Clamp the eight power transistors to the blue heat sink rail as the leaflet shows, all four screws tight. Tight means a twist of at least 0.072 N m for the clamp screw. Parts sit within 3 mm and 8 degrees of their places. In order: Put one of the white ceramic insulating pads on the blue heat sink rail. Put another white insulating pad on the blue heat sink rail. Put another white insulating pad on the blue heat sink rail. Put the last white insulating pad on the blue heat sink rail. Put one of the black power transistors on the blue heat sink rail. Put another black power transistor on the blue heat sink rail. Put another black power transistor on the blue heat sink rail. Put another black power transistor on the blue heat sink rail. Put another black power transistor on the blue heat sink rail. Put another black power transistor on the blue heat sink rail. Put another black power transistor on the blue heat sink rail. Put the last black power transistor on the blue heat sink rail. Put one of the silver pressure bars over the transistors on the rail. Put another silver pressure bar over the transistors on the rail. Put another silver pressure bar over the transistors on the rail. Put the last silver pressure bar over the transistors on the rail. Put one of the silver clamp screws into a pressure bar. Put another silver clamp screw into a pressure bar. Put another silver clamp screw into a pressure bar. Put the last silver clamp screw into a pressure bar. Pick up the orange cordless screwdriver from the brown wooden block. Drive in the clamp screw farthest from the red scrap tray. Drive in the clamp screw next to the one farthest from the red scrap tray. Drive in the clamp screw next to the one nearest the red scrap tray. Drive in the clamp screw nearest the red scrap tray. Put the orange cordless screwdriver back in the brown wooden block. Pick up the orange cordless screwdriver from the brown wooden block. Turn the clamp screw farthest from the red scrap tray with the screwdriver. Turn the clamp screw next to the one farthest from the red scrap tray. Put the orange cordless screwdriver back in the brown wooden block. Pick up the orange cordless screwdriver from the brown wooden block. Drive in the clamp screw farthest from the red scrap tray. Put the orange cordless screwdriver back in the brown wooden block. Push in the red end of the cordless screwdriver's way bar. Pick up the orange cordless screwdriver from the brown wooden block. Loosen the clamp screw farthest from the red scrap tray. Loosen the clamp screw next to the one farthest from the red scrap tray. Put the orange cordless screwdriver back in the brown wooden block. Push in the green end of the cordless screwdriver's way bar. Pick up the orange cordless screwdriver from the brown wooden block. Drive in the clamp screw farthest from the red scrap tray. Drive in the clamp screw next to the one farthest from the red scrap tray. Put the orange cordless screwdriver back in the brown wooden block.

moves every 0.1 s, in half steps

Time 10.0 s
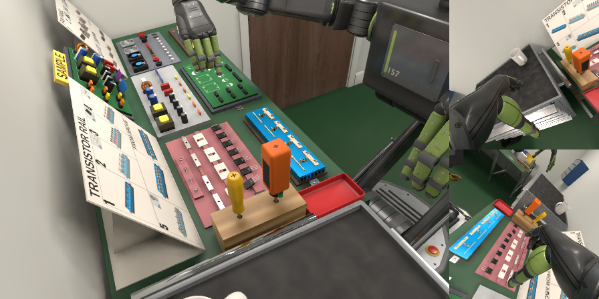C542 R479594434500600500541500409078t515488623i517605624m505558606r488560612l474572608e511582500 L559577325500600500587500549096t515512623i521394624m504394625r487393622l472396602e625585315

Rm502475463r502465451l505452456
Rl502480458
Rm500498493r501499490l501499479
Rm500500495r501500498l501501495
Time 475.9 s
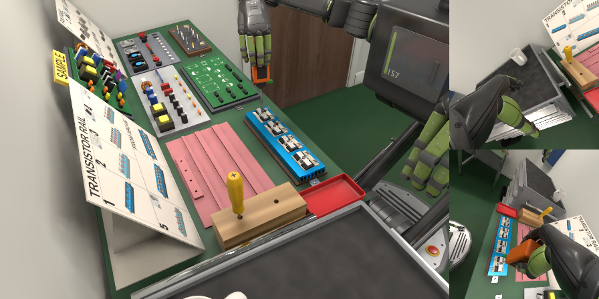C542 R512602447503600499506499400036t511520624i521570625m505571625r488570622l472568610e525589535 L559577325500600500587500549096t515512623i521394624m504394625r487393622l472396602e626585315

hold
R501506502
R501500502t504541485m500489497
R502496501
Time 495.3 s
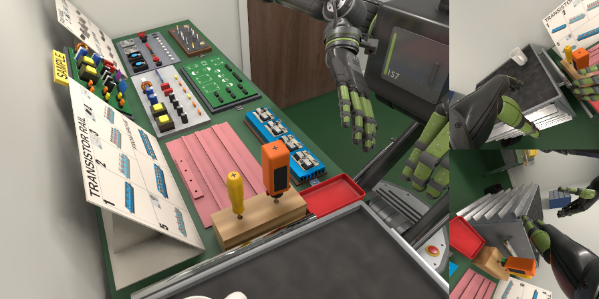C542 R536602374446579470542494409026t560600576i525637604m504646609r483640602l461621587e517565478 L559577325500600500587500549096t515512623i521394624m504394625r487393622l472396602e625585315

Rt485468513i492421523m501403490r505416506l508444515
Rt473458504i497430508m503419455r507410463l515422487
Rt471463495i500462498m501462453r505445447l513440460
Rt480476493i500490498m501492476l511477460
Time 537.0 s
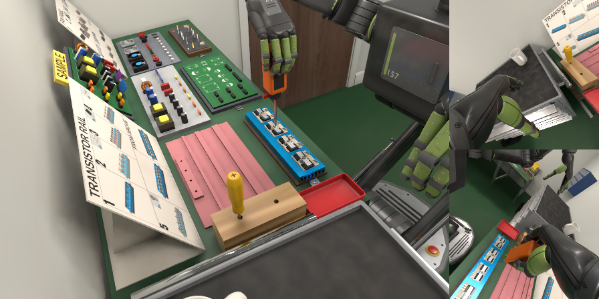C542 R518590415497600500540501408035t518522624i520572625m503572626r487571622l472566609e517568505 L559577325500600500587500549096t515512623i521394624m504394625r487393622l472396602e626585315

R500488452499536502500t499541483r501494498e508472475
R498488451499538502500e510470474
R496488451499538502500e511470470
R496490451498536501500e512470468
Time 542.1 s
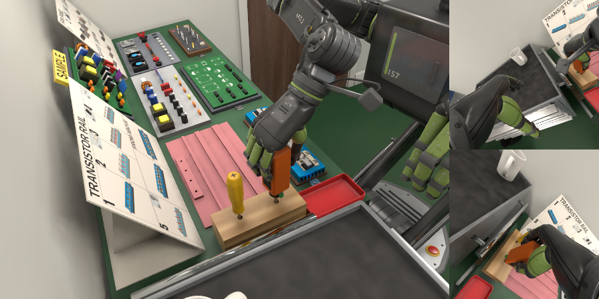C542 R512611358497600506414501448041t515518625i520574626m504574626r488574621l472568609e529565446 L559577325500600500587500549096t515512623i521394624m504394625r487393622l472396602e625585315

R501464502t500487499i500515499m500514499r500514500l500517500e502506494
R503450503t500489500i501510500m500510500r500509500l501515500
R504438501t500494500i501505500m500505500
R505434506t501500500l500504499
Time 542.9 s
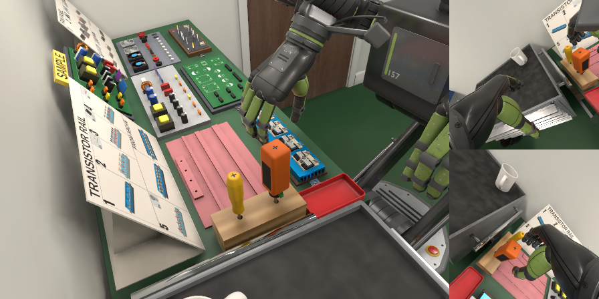C542 R513591366497600505421501439061t515509624i521585626m504585626r488585621l472587609e527560455 L559577325500600500587500549096t515512623i521394624m504394625r487393622l472396602e625585315

R504484568499464498500
R502492570501464498500e466510579
R499500571501464498500e469514581
R499504571499464498500
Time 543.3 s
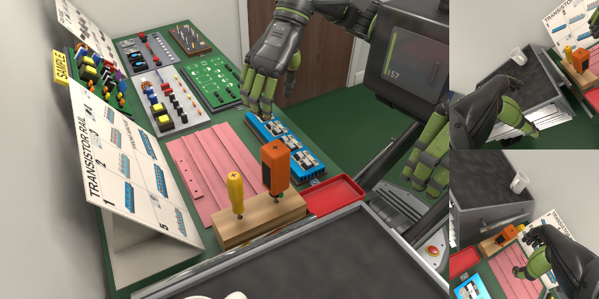C542 R513590383497600503443501418061t515509624i521585626m504585626r488585621l472587609e518563477 L559577324500600500587500549096t515512623i521394624m504394625r487393622l472396602e626585315

R500508569499464498500
R501510567501466498500
R503518566501466498500
R504524564499464498500
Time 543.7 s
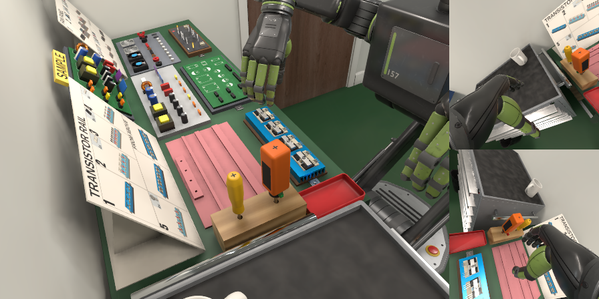C542 R514593395497600502464501407061t515509624i521585626m504585626r488585621l472587609e514569489 L559577325500600500587500549096t515512623i521394624m504394625r487393622l472396602e626585315

R500532563499464496500
R499538560501464498500
R498542556501464498500
R499544552501466498500
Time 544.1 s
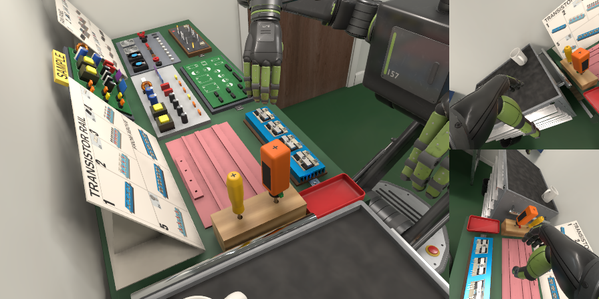C542 R513602409498600501494501400061t515509624i521585626m504585626r488585621l472587609e512583505 L559577325500600500587500549096t515512623i521394624m504394625r487393622l472396602e626585315

R501548546501466498500e501540544
R502552540499466498500e503540539
R501550532499468498500e502538528
R499544523501472498500e501528517
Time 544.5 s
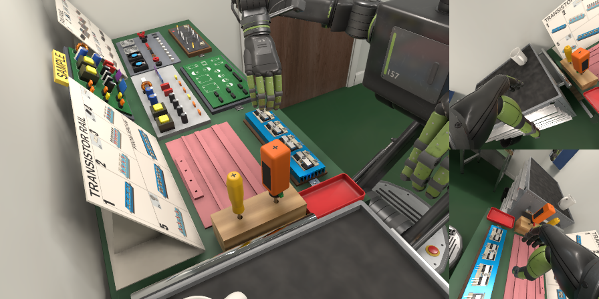C542 R514612417500600500516500401061t515509624i521585626m504585626r488585621l472587609e513589511 L559577325500600500587500549096t515512623i521394624m504394625r487393622l472396602e626585315

R498524512500484500500e500516506
hold
hold
hold
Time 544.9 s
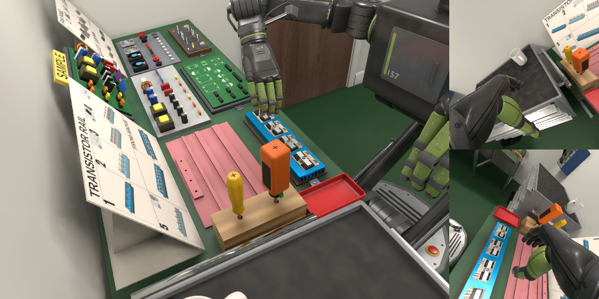C542 R513616418500600500524500403061t515509624i521585626m504585626r488585621l472587609e513591512 L559577325500600500587500549096t515512623i521394624m504394625r487393622l472396602e625585315

hold
hold
hold
hold
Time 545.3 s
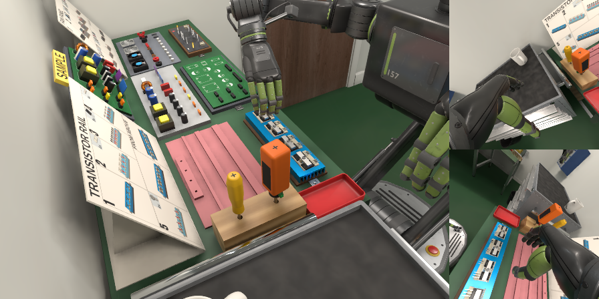C542 R513616418500600500523500403061t515509624i521585626m504585626r488585621l472587609e513591512 L559577325500600500587500549096t515512623i521394624m504394625r487393622l472396602e625585315

hold
hold
hold
hold
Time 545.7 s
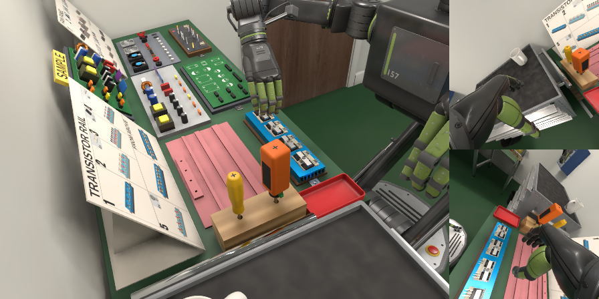C542 R513616418500600500523500403061t515509624i521585626m504585626r488585621l472587609e513591512 L559577325500600500587500549096t515512623i521394624m504394625r487393622l472396602e625585315

done
